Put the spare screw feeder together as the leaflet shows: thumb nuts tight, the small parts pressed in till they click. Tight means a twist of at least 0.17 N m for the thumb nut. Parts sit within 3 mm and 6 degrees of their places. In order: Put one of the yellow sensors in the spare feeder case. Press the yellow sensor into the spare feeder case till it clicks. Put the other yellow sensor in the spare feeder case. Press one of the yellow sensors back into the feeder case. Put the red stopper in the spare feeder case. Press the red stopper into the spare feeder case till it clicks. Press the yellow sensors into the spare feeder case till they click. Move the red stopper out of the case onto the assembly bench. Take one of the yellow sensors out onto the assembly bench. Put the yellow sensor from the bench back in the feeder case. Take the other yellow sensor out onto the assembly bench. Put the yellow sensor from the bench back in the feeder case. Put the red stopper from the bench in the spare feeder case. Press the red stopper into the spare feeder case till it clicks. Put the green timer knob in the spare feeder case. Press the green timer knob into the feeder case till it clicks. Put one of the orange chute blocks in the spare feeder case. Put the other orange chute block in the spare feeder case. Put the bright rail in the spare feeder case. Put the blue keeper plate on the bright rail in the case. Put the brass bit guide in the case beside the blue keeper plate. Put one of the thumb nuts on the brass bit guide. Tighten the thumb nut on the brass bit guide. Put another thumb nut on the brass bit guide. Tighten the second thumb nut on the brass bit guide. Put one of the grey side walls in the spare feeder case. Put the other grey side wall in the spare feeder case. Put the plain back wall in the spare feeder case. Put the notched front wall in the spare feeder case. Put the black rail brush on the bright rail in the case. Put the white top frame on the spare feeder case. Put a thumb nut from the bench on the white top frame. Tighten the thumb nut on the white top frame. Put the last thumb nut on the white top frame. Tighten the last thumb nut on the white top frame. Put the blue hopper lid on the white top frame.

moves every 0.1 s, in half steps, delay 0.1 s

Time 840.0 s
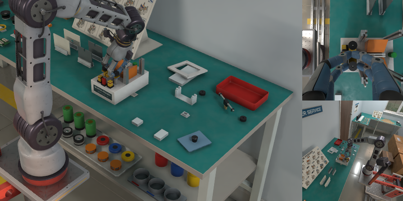C536 R470742633471593524563500577000t518493643i518504641m482517646r482483646e421645564

Rt500511494i500484491m500469484r500532484
Rt500505497i500492495m500477489r500524489
Rt500493502i500507502m500493497r500508497
Rt500485504i500518505m500504500r500495500
Rt500485503i500518505m500506500r500494500
Rt500490502r500494500
Rm500504501
Rm500501500r500499500
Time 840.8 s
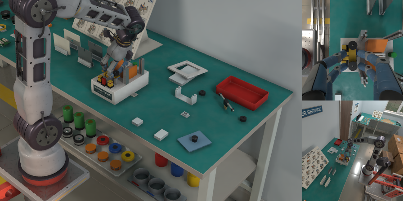C536 R470742633471593524563500577028t518477646i518521646m482523646r482477646e421645564

hold
Rm500499500
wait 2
R500500500500494500500
R500500500500488500500
R499500499500478500500
R500500497500470500500
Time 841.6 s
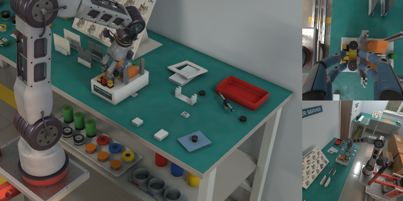C536 R470742633470593522557500582030t518477646i518522646m482523647r482477646e422645565

R500502497500464500500
R498502496500462500500
R497500497500462500500
R500500497499462501500
R500500497499462501500
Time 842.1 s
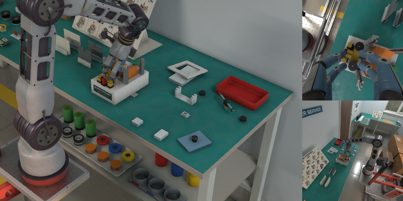C536 R469742632464593511528500596030t518477646i518522646m482523647r482477646e426646569

R500500497500462500500
R500500497500460500500
R500500497500460500500
R501498496500462500500
R500500494500462500500
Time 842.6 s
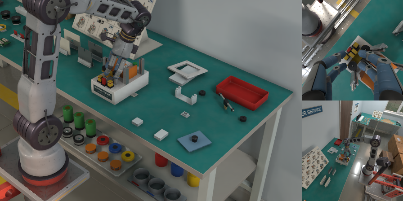C536 R469742631463593498495500600030t518477646i518522646m482523647r482477646e429647572

R500500497500462500500
R500500497500462500500
R500500497500462500500
R501500496500460500500
R503500497500460500500
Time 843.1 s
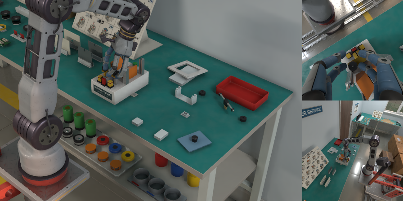C536 R469742629465593486462500593030t518477646i518522646m482523647r482477646e431647575

R501500499500462500500
R501502499500464500500
R503500497500466500500
R503500497500472500500
R500500500499482499500
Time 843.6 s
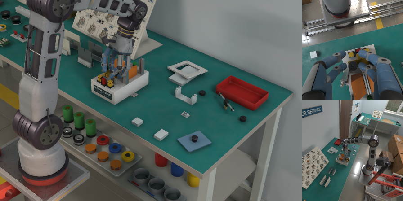C536 R470742629471593477436499577030t518477646i518522646m482523647r482477646e431648578

hold
R500500500500498500500
hold
hold
hold
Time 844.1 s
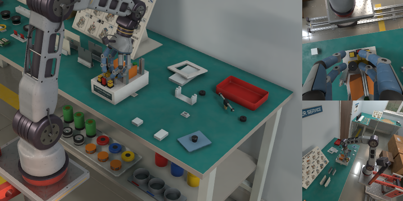C536 R470742628472593475434500575029t518477646i518522646m482523647r482477646e431648578

Rt500503500i500497500m500497500r500503500
Rt500507500i500496500m500495500r500506500
Ri500496500r500509500
Rt500505500i500496500m500495500r500504500
Rt500504500i500496500m500500499r500499500
Rt500503500i500496500m500500499
Rt500501500i500498500m500496499r500504499
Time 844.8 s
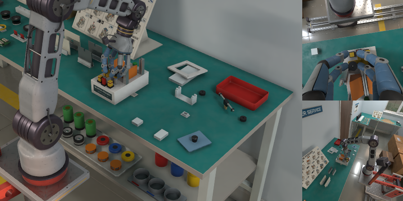C536 R470742629472593475434500575015t518486646i518516646m482520647r482480647e431648578

Rt500507497i500489496m500485496r500515495
Rt500514493i500479490m500474490r500526489
Rt500519489i500473484m500467483r500533483
Rt500513493i500481489
Ri500484491m500469484r500531484
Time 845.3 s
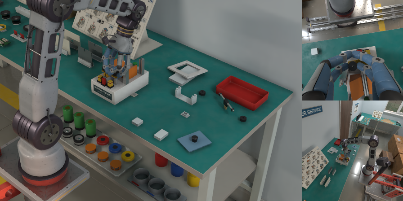C536 R470742629472593476434500575000t518494643i518504642m482517646r482483646e431648578

Ri500483491r500531484
hold
hold
Ri500484491
Rt500511494m500470485r500530485
hold
hold
hold
Ri500485491
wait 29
R499500499500502500500
R499500499500506500500
R497500500500516500500
R497500500500526500500i500484491
R497500503500534500500
R497500503499538501500
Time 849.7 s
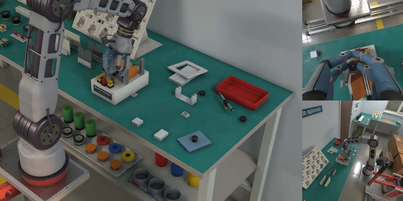C536 R470742629469593479444500583000t518494643i518504642m482517646r482483646e431648577

R497500503499538501500
R497500503500538500500
R497500503500538500500i500485491
R499500504500540500500
R500500503500540500500
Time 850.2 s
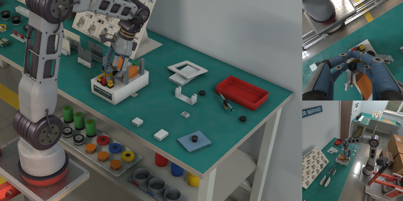C536 R469742630464593490474500597000t518494643i518504642m482517646r482483646e430647574

R499500501500538500500
R497500503500538500500
R500500503500538500500
R500500503500540500500
R500500503500540500500
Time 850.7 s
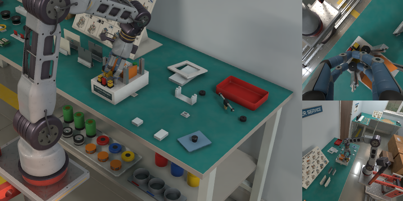C536 R469742631462593503507500600000t518494643i518504642m482517646r482483646e428646571

R500498503500540500500
R500500503500538500500
R500500503500538500500
R502500504500538500500
R503500503500538500500
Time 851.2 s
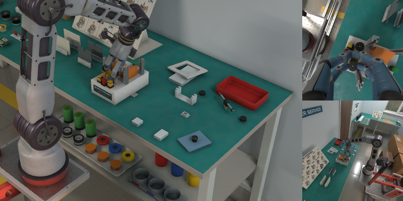C536 R469742632465593515540500592000t518494643i518504642m482517646r482483646e425645567

R501500501500538500500
R501500501501532499500
R501500501501522499500
R501500501500512500500
hold
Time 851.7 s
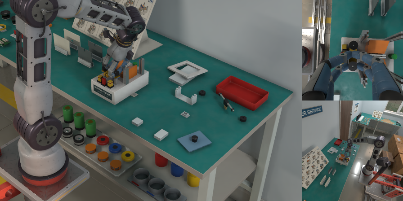C536 R470742633471593524562500578000t518494643i518504642m482517646r482483646e421645564

R500500500500502500500
hold
hold
Rt500508495i500487493m500473487r500527487
Rt500499500i500499499m500485494r500515494
Rt500487503i500513504m500500499r500500499
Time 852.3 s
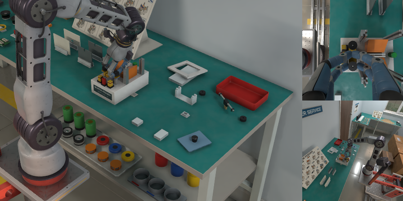C536 R470742633471593524563500577000t518493643i518504642m482517646r482483646e421645564

Rt500484504i500518505m500506501r500494501
Rm500506500r500494500
Rm500505500r500494501
Rm500502500r500498500
Ri500502500
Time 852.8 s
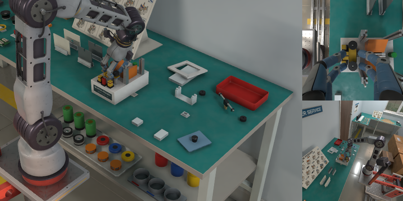C536 R470742633471593524563500577030t518477647i518522647m482524646r482476646e421645564

Rm500499500r500501500
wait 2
R500500500500494500500
R499500499500488500500
R499500499500478500500
R499500499500470500500
R500500497500464500500
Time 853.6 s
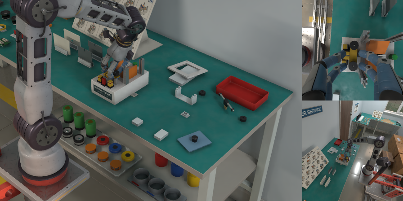C536 R470742633469593521555499584030t518477647i518523647m482523646r482477647e423645566

R498500496500462500500
R500500497500462500500
R500500497500462500500
R500500497499462501500
R500500497500462500500
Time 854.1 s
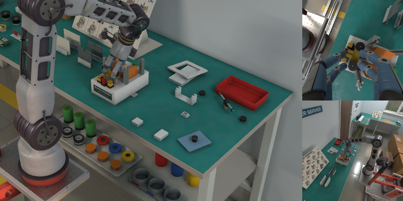C536 R469742632464593510525499597030t518477647i518523647m482523646r482477647e427646570

R500502497500460500500
R498500496500460500500
R500500497499462499500
R498500496499462499500
R500500497500462500500
